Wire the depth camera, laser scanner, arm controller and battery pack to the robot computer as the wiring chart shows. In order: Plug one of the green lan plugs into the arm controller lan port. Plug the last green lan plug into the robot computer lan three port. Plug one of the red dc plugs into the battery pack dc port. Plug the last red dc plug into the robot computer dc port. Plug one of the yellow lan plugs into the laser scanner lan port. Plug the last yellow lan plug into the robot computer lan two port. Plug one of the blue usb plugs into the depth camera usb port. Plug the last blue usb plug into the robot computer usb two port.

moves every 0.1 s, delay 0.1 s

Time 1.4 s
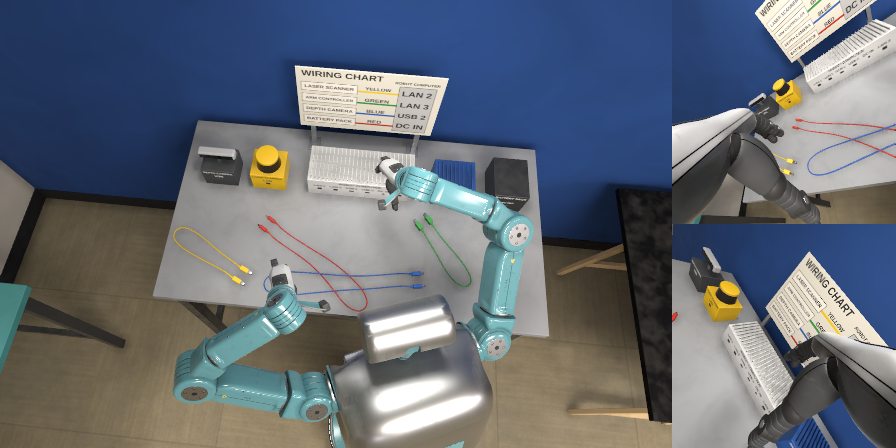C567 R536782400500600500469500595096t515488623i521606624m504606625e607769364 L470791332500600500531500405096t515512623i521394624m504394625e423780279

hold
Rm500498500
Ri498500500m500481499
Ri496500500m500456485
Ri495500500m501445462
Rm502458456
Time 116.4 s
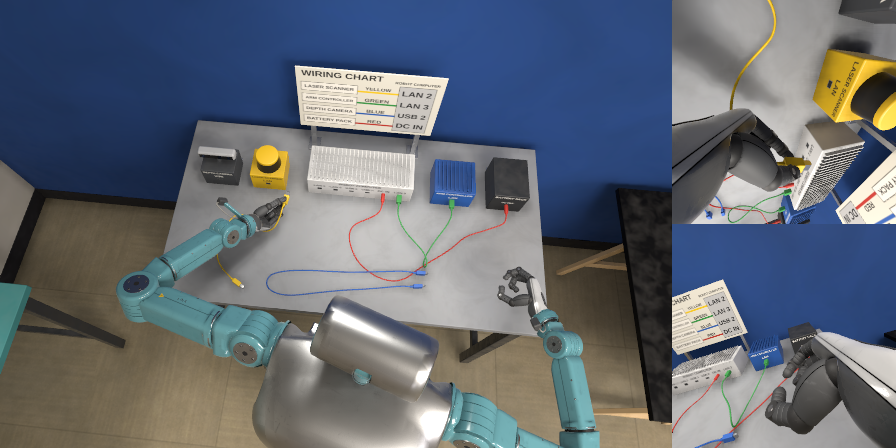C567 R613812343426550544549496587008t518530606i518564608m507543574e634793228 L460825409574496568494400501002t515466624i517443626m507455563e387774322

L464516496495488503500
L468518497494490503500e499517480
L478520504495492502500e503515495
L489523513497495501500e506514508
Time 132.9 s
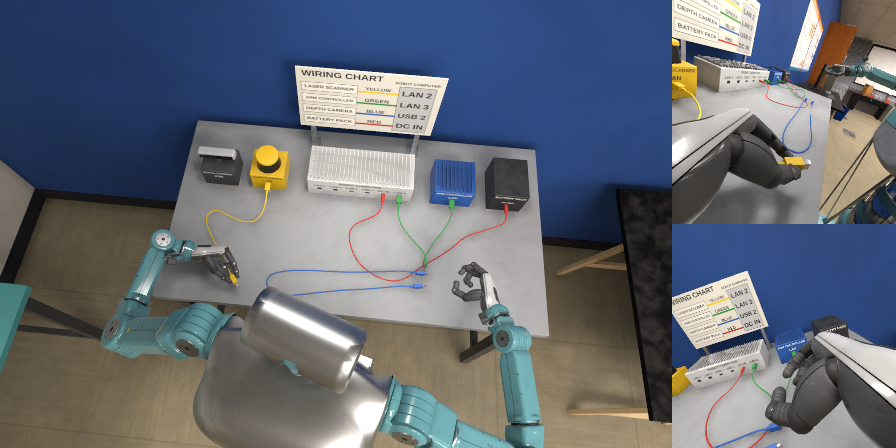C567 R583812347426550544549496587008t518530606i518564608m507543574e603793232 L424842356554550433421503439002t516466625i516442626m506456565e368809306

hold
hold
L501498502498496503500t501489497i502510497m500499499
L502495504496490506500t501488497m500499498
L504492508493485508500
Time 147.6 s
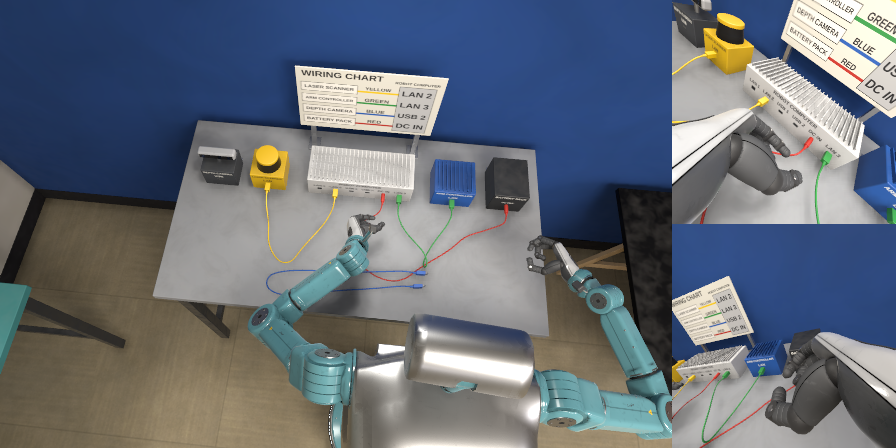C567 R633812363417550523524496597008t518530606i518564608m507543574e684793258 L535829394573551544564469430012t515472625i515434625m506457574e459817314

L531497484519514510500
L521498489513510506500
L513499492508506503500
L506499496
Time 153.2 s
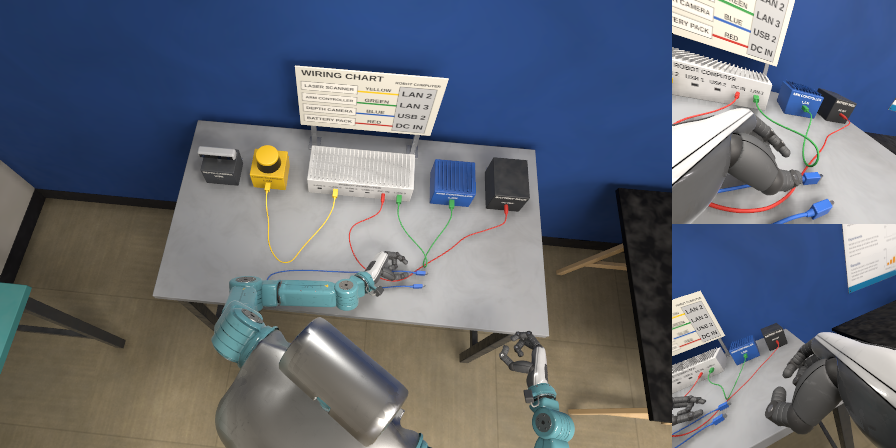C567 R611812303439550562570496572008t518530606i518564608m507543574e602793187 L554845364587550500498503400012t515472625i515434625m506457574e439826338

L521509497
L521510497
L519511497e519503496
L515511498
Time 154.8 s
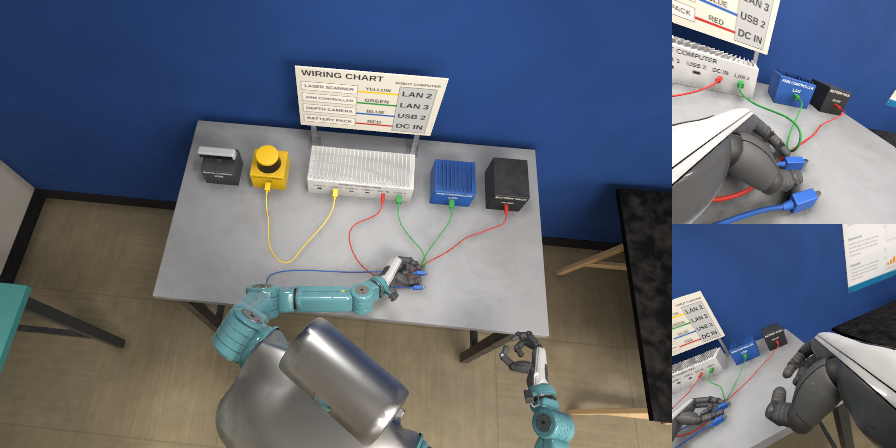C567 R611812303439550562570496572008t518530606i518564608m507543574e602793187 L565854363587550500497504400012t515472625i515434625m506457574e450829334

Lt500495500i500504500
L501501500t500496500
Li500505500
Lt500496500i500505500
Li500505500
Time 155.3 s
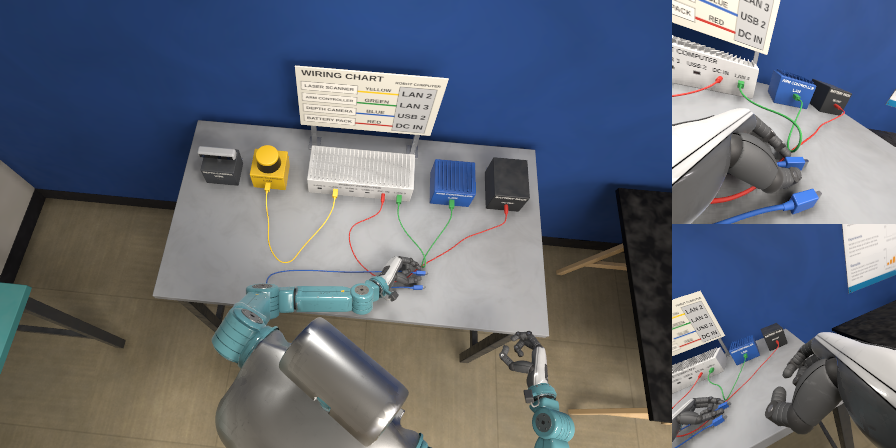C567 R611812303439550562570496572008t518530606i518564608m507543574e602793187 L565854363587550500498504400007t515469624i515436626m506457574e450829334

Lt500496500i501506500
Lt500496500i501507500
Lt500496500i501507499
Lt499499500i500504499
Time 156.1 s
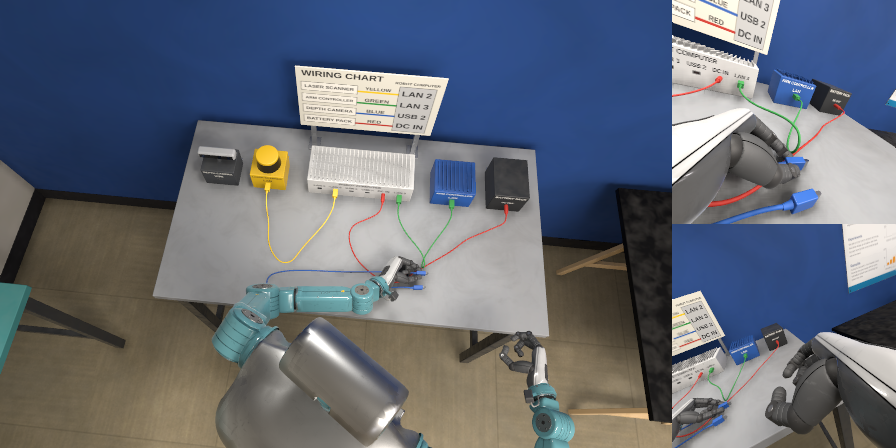C567 R611812303439550562570496572008t518530606i518564608m507543574e603793187 L565854363587550500498504400000t516464625i516443626m506457573e450829334

Lm500500497
Lm500500497
Lm500500497
hold
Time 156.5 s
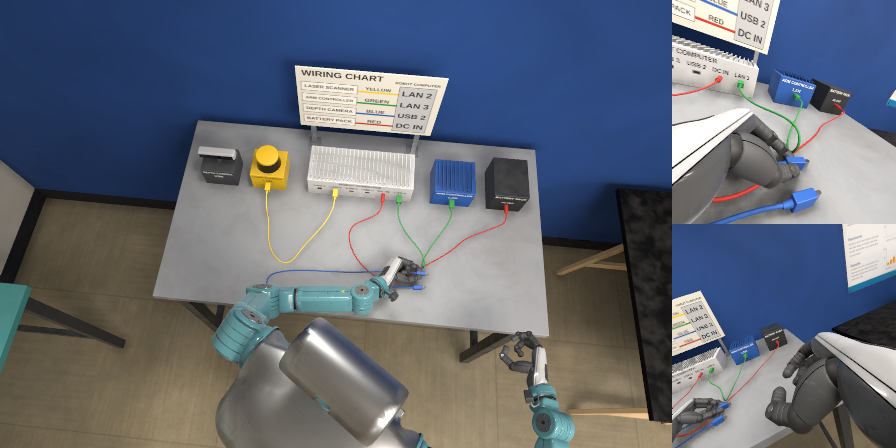C567 R611812303439550562570496572008t518530606i518564608m507543574e602793187 L565854363587550500497504400000t516464624i517443626m507457568e450829334

Lm500500497
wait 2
L500499500m500499498
L500496500
L500489500
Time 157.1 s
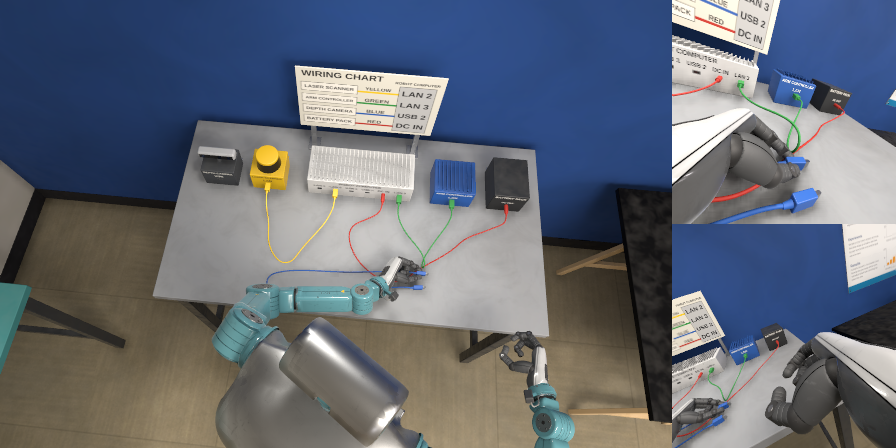C567 R611812303439550562570496572008t518530606i518564608m507543574e603793187 L565854363587550500498504400000t516464624i517443626m507456565e450829334

L500482500e499495509
L500479500
L500479501
L500483501
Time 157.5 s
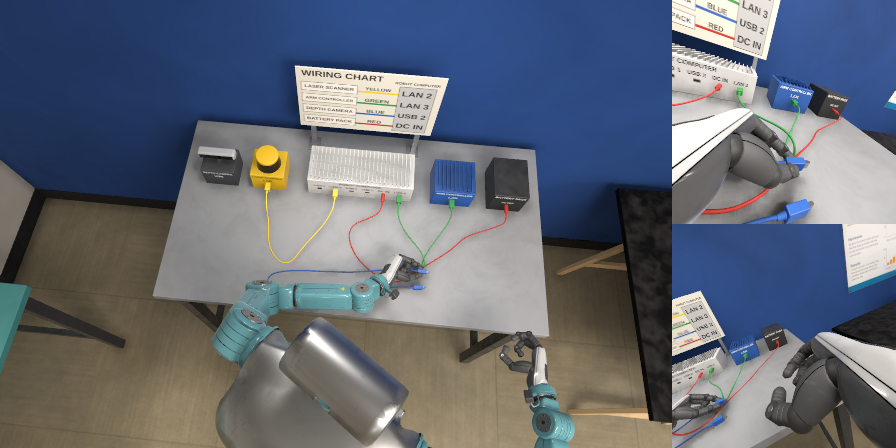C567 R611812303439550562570496572008t518530606i518564608m507543574e603793187 L565848363587550500498504400000t515464624i517443626m507456564e450828337

L500488500
L500493500
L500497500
hold
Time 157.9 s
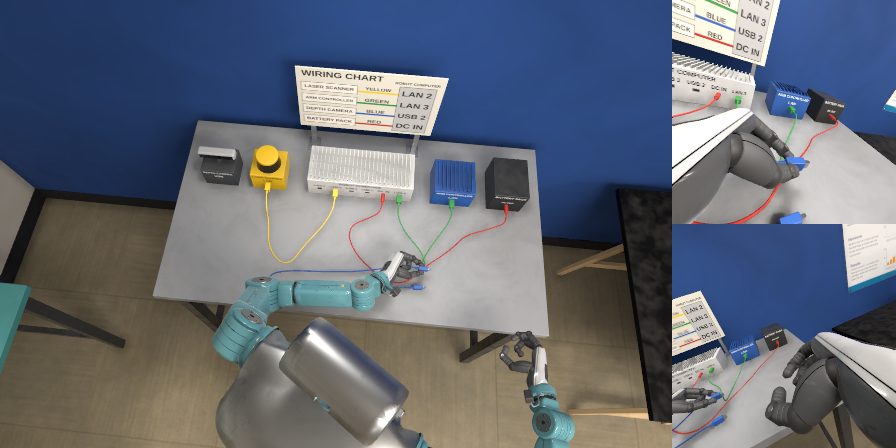C567 R611812303439550562570496572008t518530606i518564608m507543574e603793187 L565842363587550500497504400000t515464624i517443626m507456564e450827338

hold
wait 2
B496507500
B489519499
B485526499
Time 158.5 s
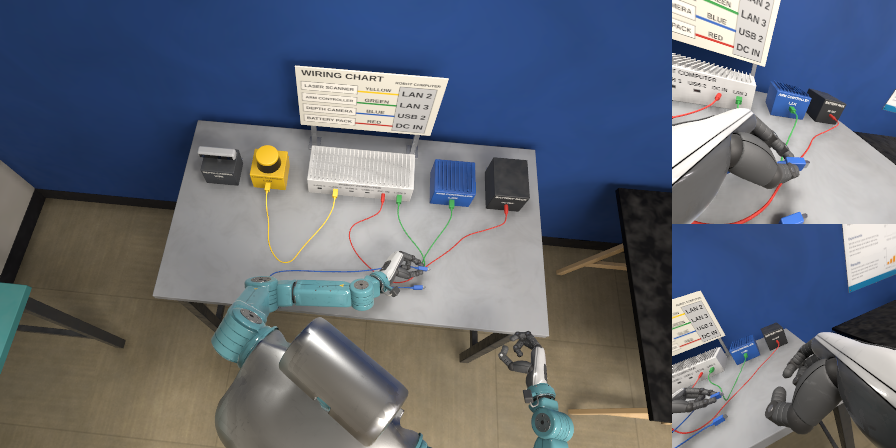C567 R610812304439550562570496572008t518530606i518564608m507543574e601793187 L563842363586550500497504400000t515464624i517443626m507456564e449827338

B487522499
hold
hold
hold
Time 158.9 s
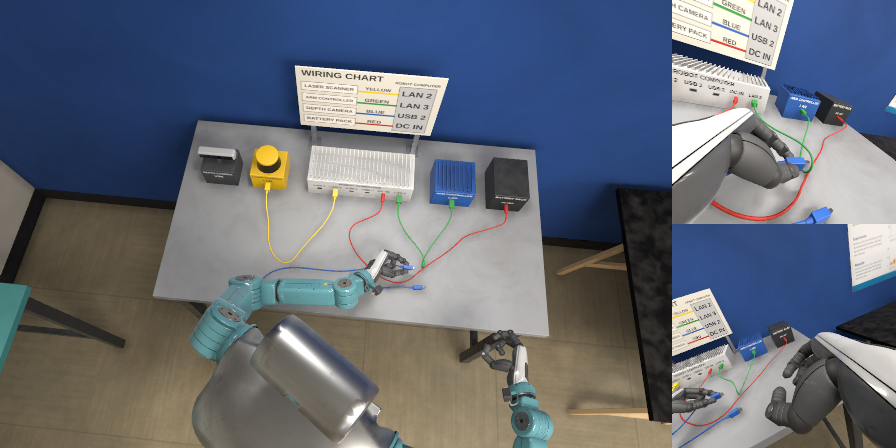C567 R600811304440550562570496571008t518530606i518564608m507543574e591793188 L554842364587550500497504400000t515464624i517443626m507456564e439827339

hold
hold
hold
hold
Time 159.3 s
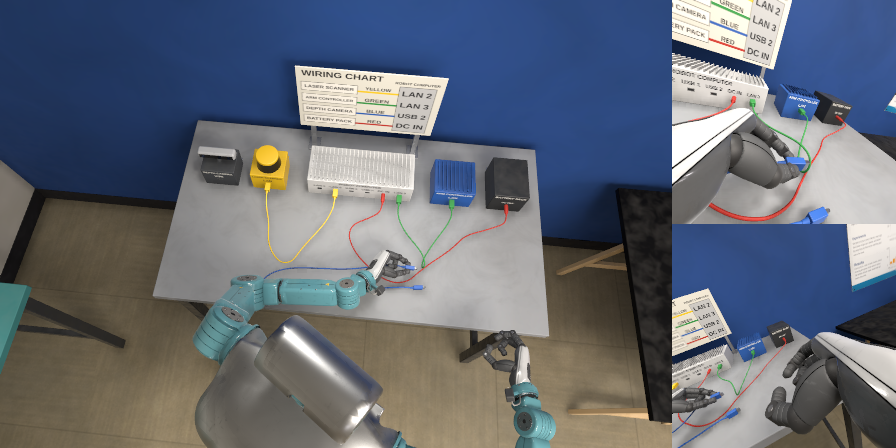C567 R601812304440550562570496572008t518530606i518564608m507543574e592793188 L554842364587550500497504400000t515464624i517443626m507456564e440827339

hold
L498499501499499500500
L492497503496496500500
L483494506492493501500
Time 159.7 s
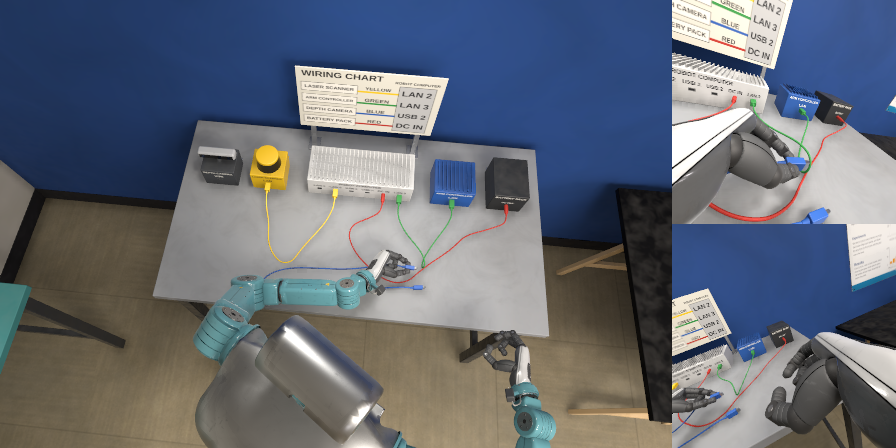C567 R601812304440550562570496572008t518530606i518564608m507543574e592793188 L554842364587550500498503400000t515464624i517443626m507456564e440827339

L469491510488489501500
L456490515485486500500e472497503
L446491518484485499500e463493504
L440492519484485498500e456490503
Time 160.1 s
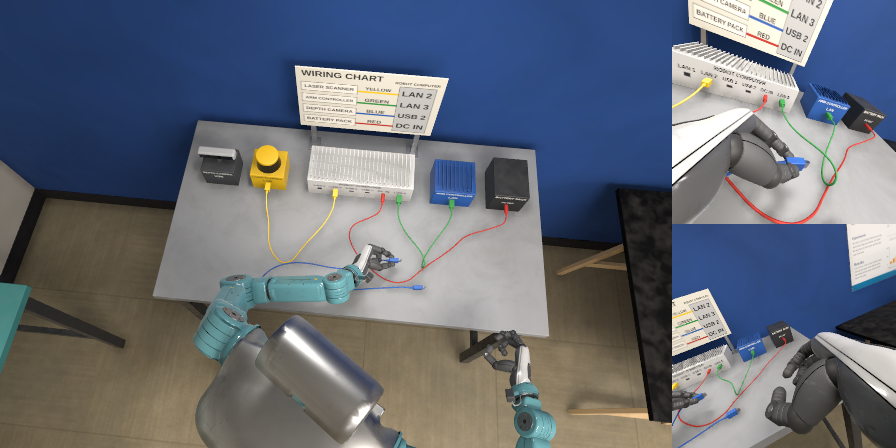C567 R601812304440550562570496572008t518530606i518564608m507543574e592793188 L539838369586551505515485402000t515464624i517443626m507456564e433826339

L437493519484486498500e452487501
L436495520485486498500e449482500
L436496520486487497500e447475499
L437497520487487496500e445469498
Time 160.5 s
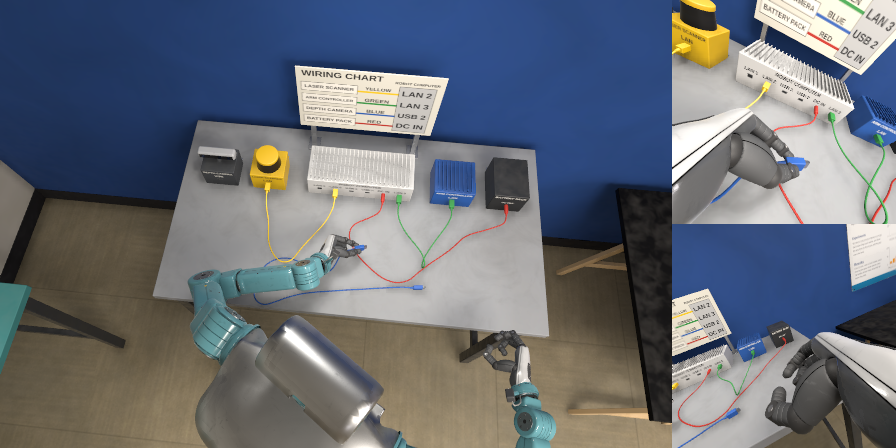C567 R601812304440550562570496572008t518530606i518564608m507543574e592793188 L513836377586550512533463413000t515464624i517443626m507456564e413821340

L437499520487487495500e445462496
L437499520488487495500e450466485
L437500520488487495500e456474474
L437501519488487494500e461475470
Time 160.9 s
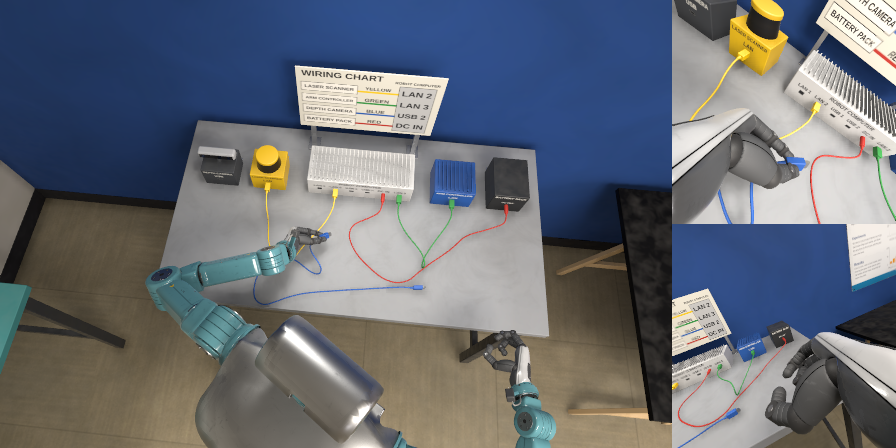C567 R601812304440550562570496572008t518530606i518564608m507543574e592793188 L487835386587546519544446429000t515464624i517443626m507456564e391807337

L437501520488487493500e469482466
L437502521488486493500e476487465
L437503522489486492500e481489468
L437504522489485491500e485489473
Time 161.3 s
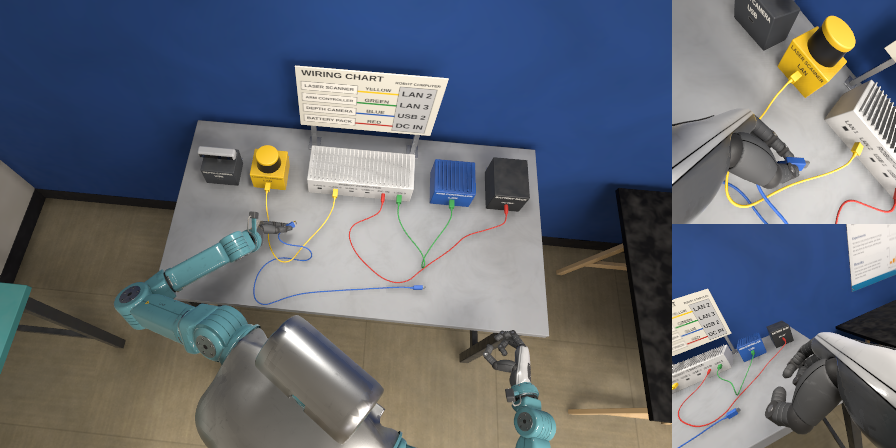C567 R601812304440550562570496572008t518530606i518564608m507543574e592793188 L461835394587541527549430449000t515464624i517443626m507456564e377799323

L437506522488484490500
L438506523488483488500
L440508524488482486500
L441510524488481484500
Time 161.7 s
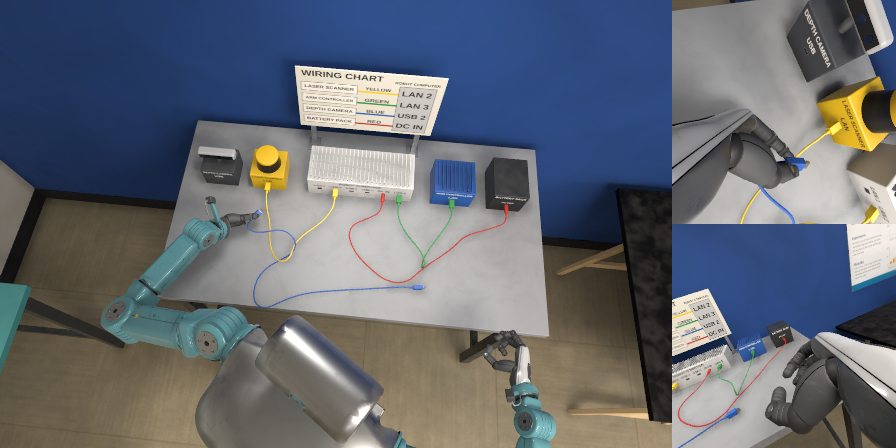C567 R601812304440550562570496572008t518530606i518564608m507543574e592793188 L434837405585533541545415473000t514464624i517443626m507456564e372796314

L445512525488479482500
L452513525488477480500e506508506
L462514523490477479500
L471513521492477479500
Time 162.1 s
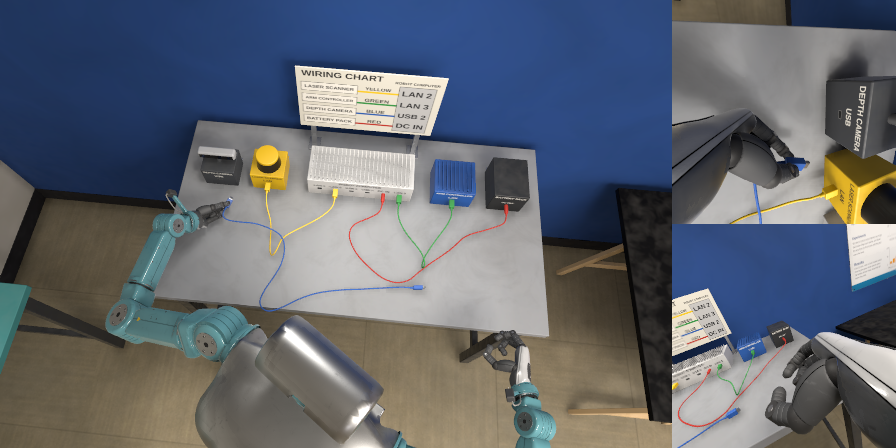C567 R601812304440550562570496572008t518530606i518564608m507543574e592793188 L412842416577519561524403500000t514464624i517443626m507456564e374799314

L481511518494480481500
L490509515496484484500
L495507515497489490500
L497506516499494495500
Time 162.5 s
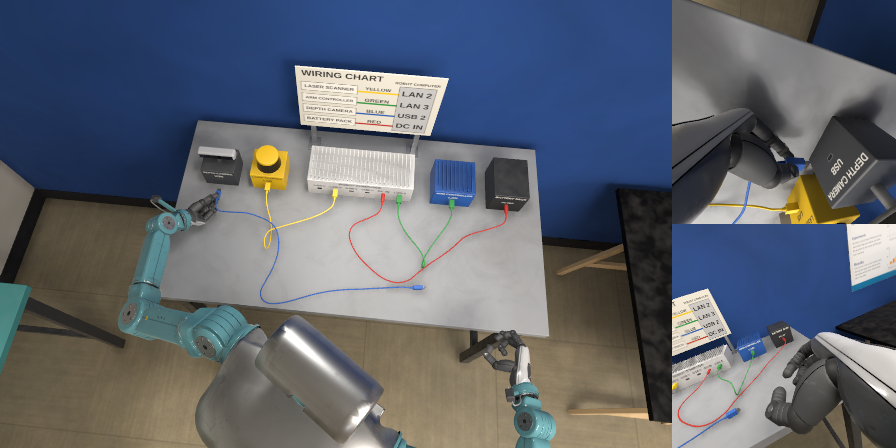C567 R601812304440550562570496571008t518530606i518564608m507543574e592793188 L405846423561506579496401511000t514464624i517443626m507456564e379805316

L498503515
L500502511
hold
hold
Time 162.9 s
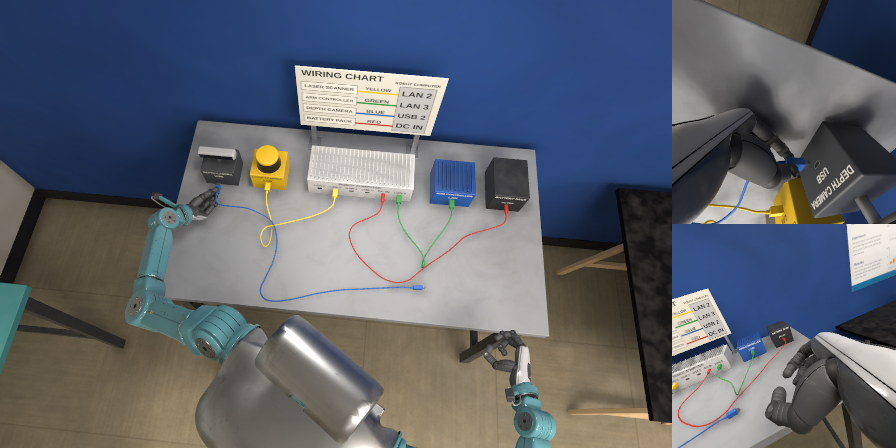C567 R601812304440550562570496571008t518530606i518564608m507543574e592793188 L404847429559505580493401511000t514464624i517443626m507456564e381806322

L500500500
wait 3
L500500504497501498500
L501499508495501496500
L501499509497501497500
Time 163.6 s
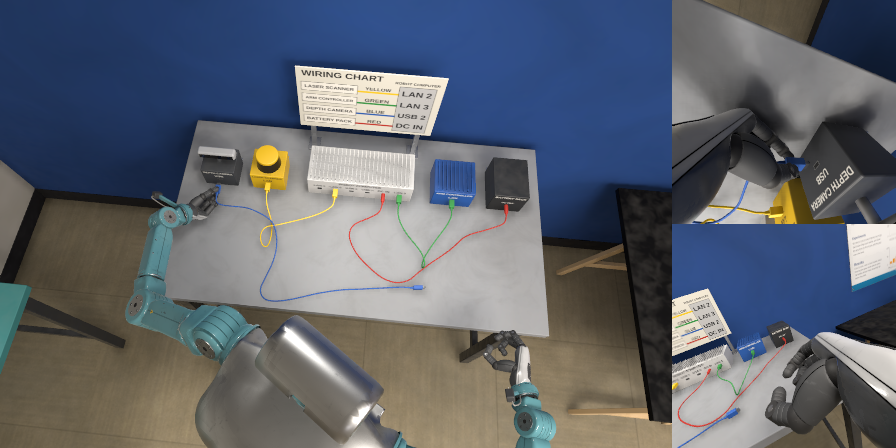C567 R601812304440550562570496572008t518530606i518564608m507543574e592793188 L404847430560506580493401513000t514464624i517443626m507456564e382806323

L501500506
L500500504
L500500503499500500500
L500500503497501496500t503486495m500499499
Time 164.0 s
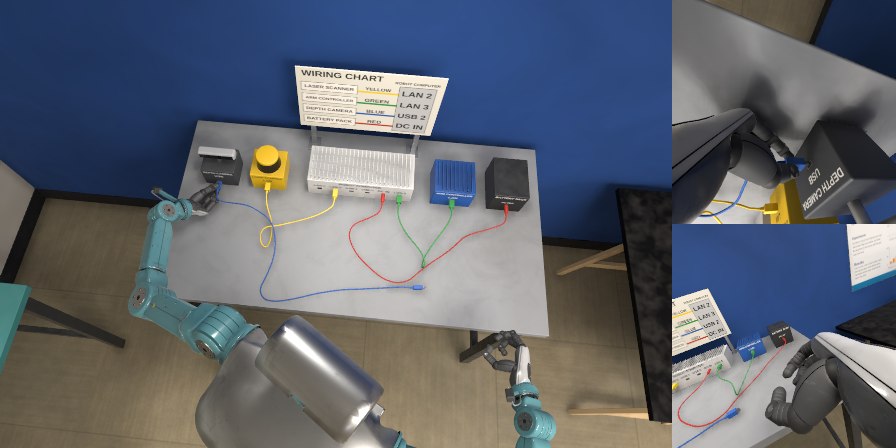C567 R601812304440550562570496572008t518530606i518564608m507543574e592793188 L404847432560506579490402515000t514464624i517443626m507456564e383805327

L500500502496501493500
L501499502497497496500
L503499502498494502500
L503500501504495506500
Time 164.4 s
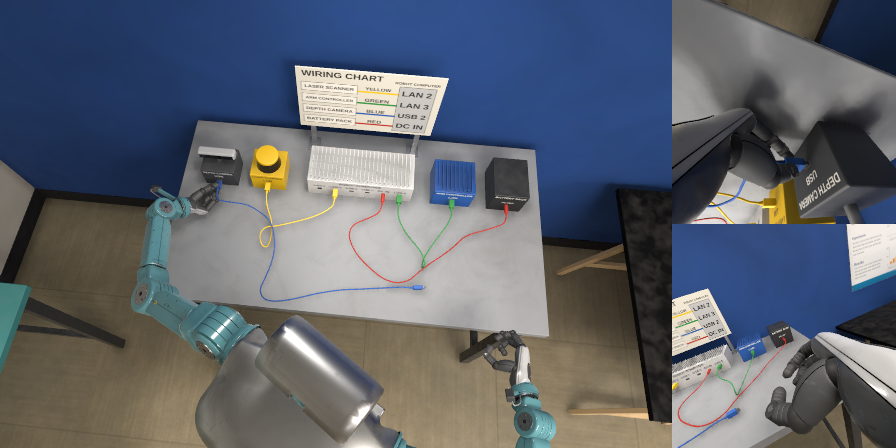C567 R601812304440550562570496572008t518530606i518564608m507543574e592793188 L404847433560506580484403520000t514463624i517443626m507455563e384805329

L501502502508497507500
L499502503505502502500
L498500503499505496500
L499499503498505495500
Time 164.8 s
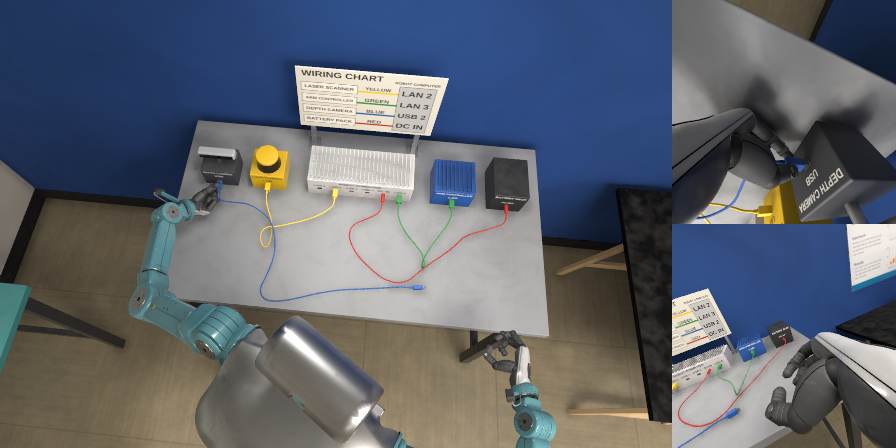C567 R601812304440550562570496572008t518530606i518564608m507543574e592793188 L405847433557505582490401513000t514463624i517443626m507455563e383806327

Lt505487496
hold
hold
L498499504500503496500t506478491i503524489m500501501
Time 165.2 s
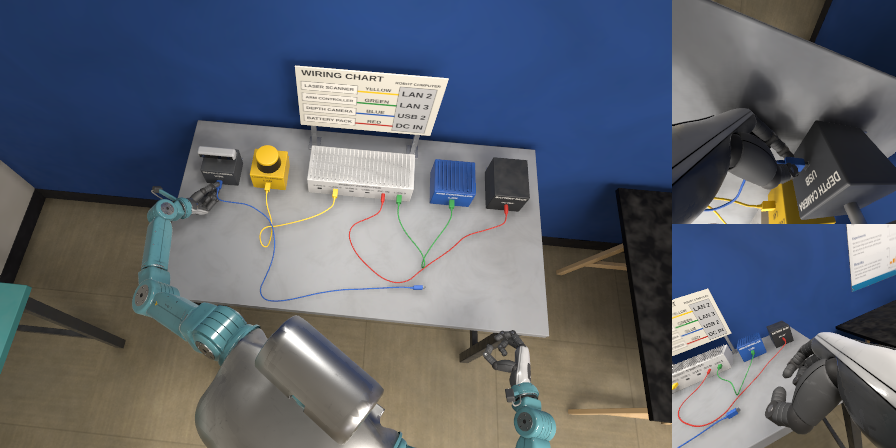C567 R601812304440550562570496572008t518530606i518564608m507543574e592793188 L404847434561504579486402516000t514463624i517443626m507455563e385806329

L497499505499506493500t507468484i506534481
L499496505497504498500t507467483i506535480
L502494505494498506500
L504494505496493510500t509468484m500499499
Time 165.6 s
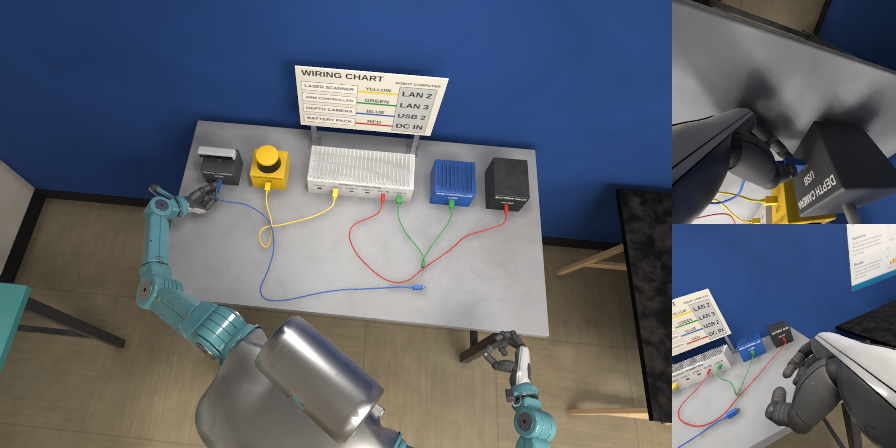C567 R601812304440550562570496571008t518530606i518564608m507543574e592793188 L404847434565503576482403519000t513462624i516444626m507456564e386805333

L505495505501491509500e488492489
L505497505506493501500e496503489
L503499507509496494500e507514494
L500500509509502490500e514516505
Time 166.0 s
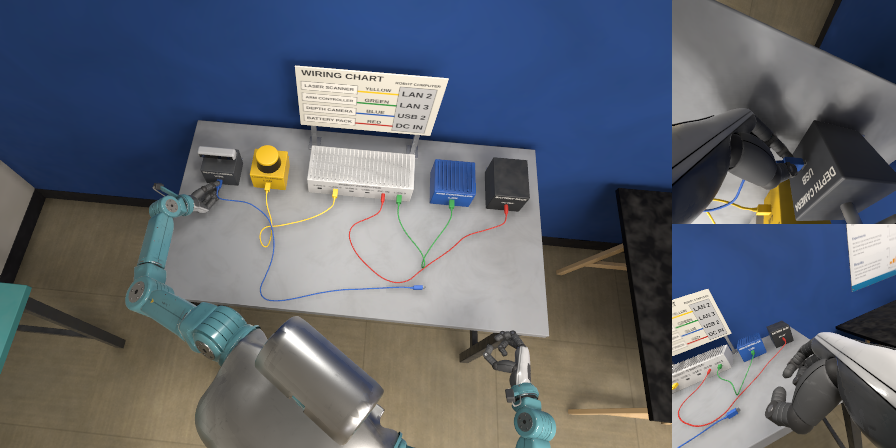C567 R601812304440550562570496572008t518530606i518564608m507543574e592793188 L405847434557510582490402519000t513462624i516443626m507455563e382803329

L499498510507507491500
L499494511502508498500
L499491511497507505500t507468484
L500489510494503509500
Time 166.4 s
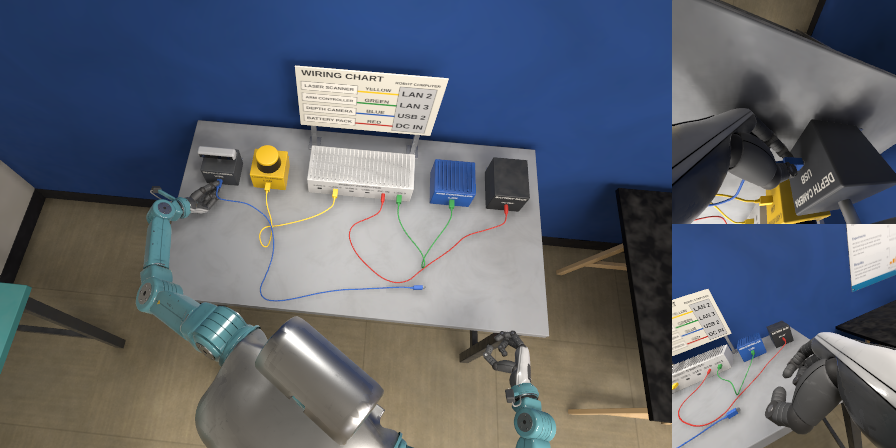C567 R601812304440550562570496572008t518530606i518564608m507543574e592793187 L404847435563499578482403513000t513462624i516443626m507455563e386806332

L502488509494498509500
L503492508500495502500
L503496507506495495500
L502498504506496494500
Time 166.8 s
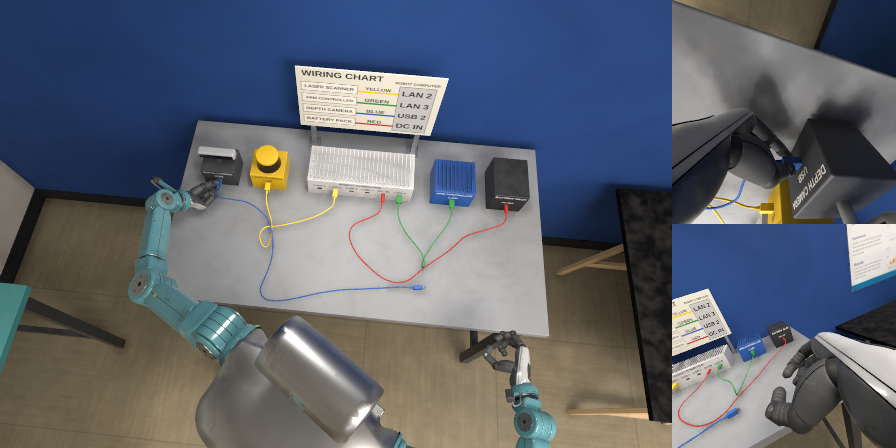C567 R601812304440550562570496572008t518530606i518564608m507543574e592793187 L404846436563512577492403522000t512460623i516441626m507455563e384801334

L502498501
L501498501
hold
L501497502
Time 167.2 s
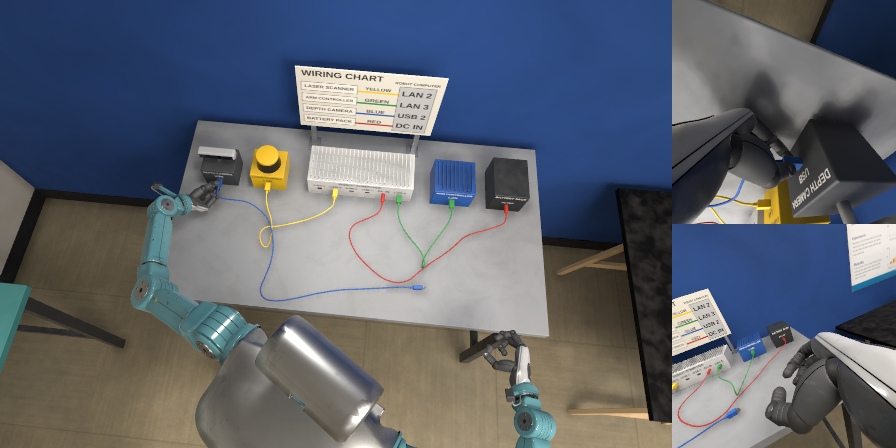C567 R601812304440550562570496571008t518530606i518564608m507543574e592793188 L404846436560506580486402517000t512460623i516442626m507455563e384804331

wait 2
L501498500
L501499499
L501499499
hold
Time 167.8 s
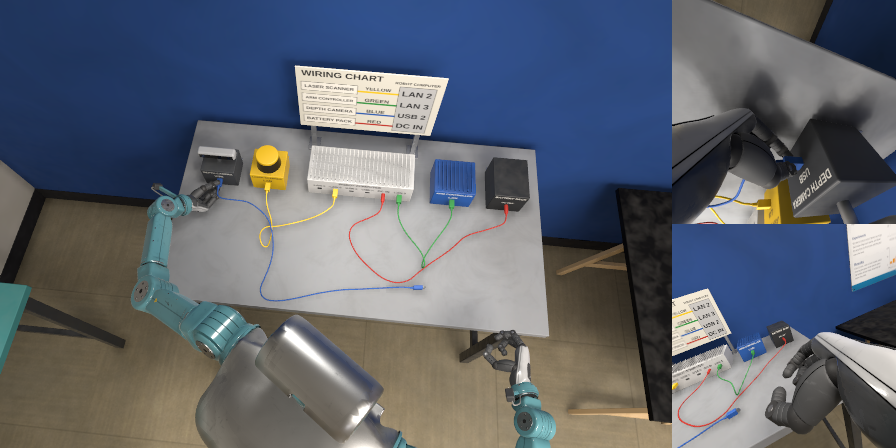C567 R601812304440550562570496571008t518530606i518564608m507543574e592793188 L404847436560505580486402517000t513460623i516442626m507455563e384804331

L500499499
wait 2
Lt503484494i503520493
L500499500t500499500i500501500
Lt500501500i500499500
L500500500500500500500t500501500i500499500
L497500496499500500500t500502499i500499499
L493500491t500502499i499498499
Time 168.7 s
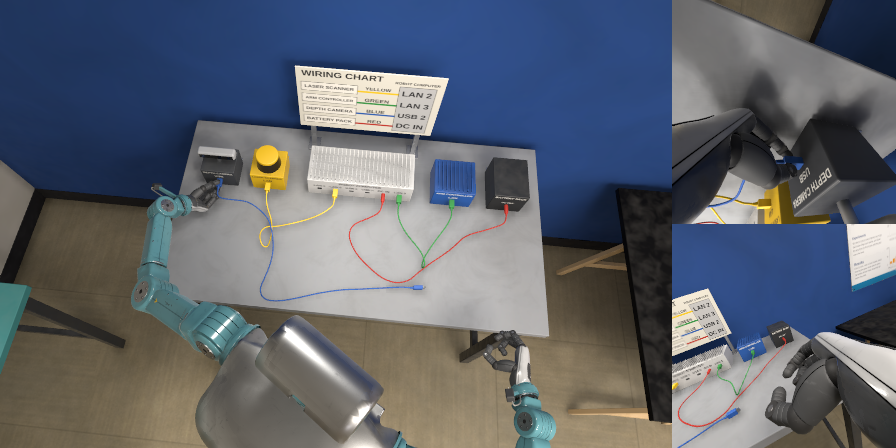C567 R601812304440550562570496572008t518530606i518564608m507543574e592793188 L404846436560505580486402516001t513463624i516439627m507455563e384804331

L489499485500502502500t501509500i499493498m500502503
L487498483501505505500t502508501i499493498m500501504
L490494487503513511500t502507501i499496499m500501508
L493491491506520518500i500500501m500500505
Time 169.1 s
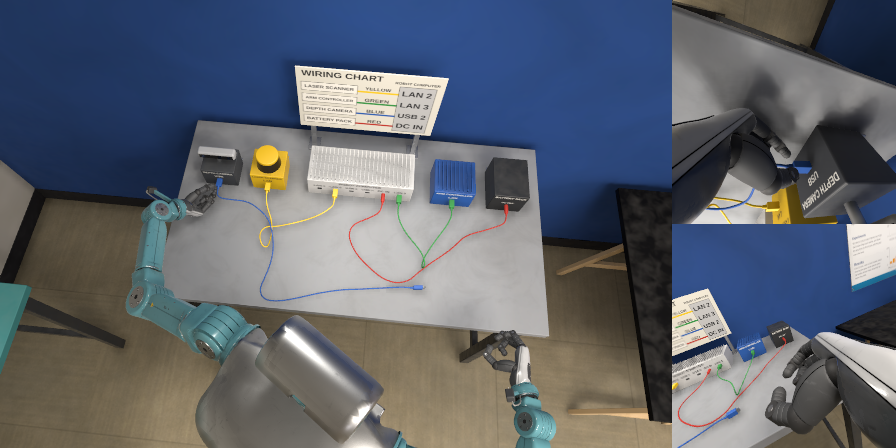C567 R601812304440550562570496572008t518530606i518564608m507543574e592793188 L401846430562507578490402517009t513469623i515434625m507456565e381803327

L498489493508524521500i500502501
L502488491510524522500m500500502
L507486489512524521500
L511485485513524520500m500500502
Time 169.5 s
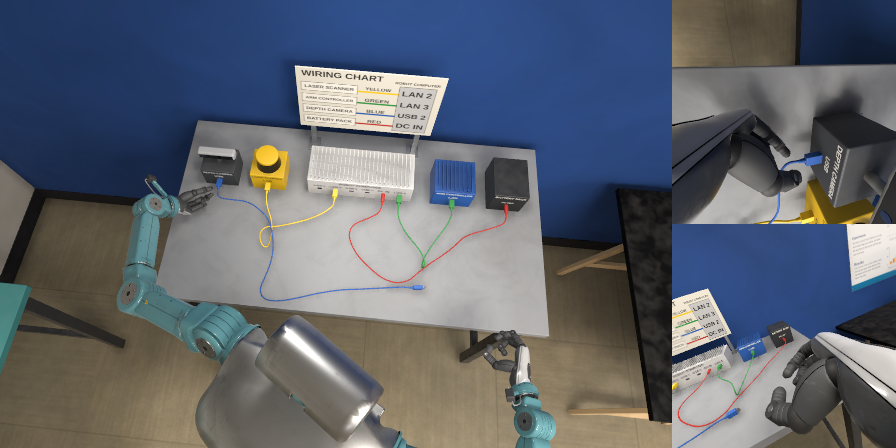C567 R601812304440550562570496571008t518530606i518564608m507543574e592793188 L400842426580520557521402504012t515472624i515434626m507456570e378797328

L517485482514525518500m500500502
L521486479516525517500m499500502e491495482
L526486476518524515500m499500502
L531486473519524514500
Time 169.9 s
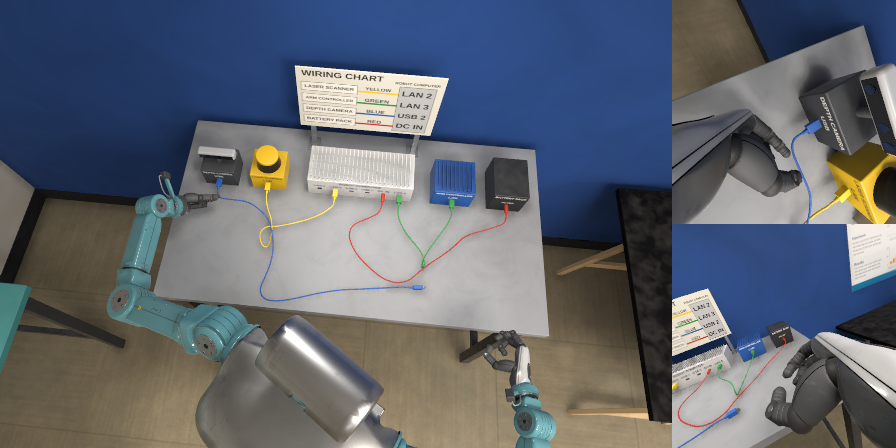C567 R601812304440550562570496572008t518530606i518564608m507543574e592793188 L407837418588534532543414473012t515472624i515434626m507457573e374795322

L536488470520524512500m500500501
L539489467521524511500
L542491464522524508500
L544492463523524506500e502510471
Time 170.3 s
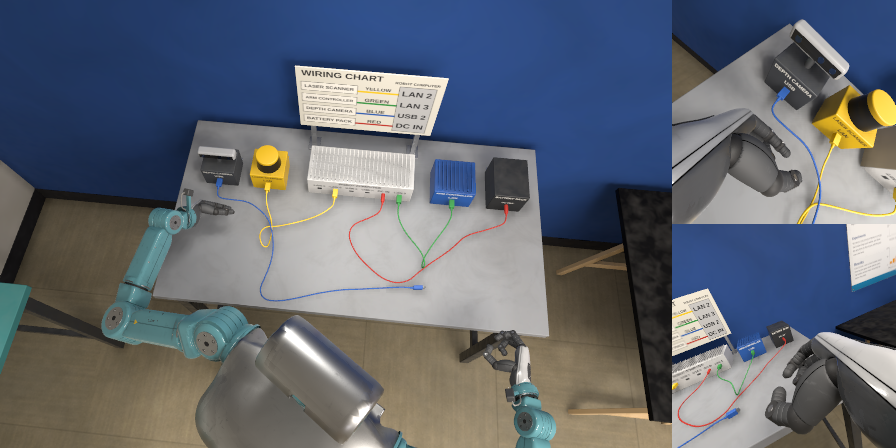C567 R601812304440550562570496571008t518530606i518564608m507543574e592793188 L421832404588545513542436436012t515472624i515434626m506457574e373797310

L545493463523524505500
L545494463524524503500
L543496464524524500500
L540497467523523498500
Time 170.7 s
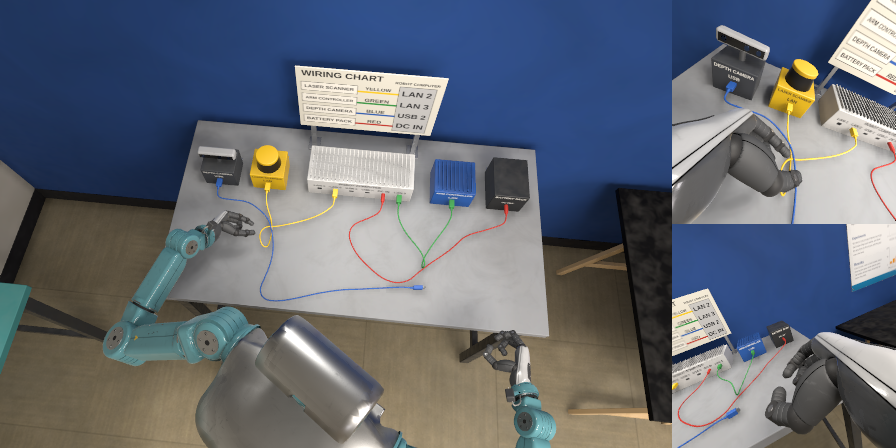C567 R601812304440550562570496572008t518530606i518564608m507543574e592793188 L440829388586551499519466408012t515472624i515434626m506457574e374802299

L532497473521521497500
L524498480518518497500
L516498486512512497500
L511498490507507498500
